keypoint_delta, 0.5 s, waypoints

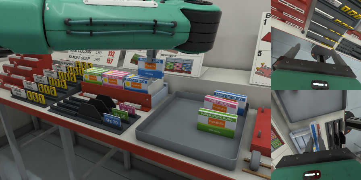R 55 195 797, -9 99 -11, -57 -14 -81, 18. L -583 124 995, 0 100 0, 95 0 -33, 110. Base. Camera 1226, -2 38 93, 100 5 0

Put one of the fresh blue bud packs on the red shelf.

R477506597489498486497496491 L499500500501500500501501500 B500500500
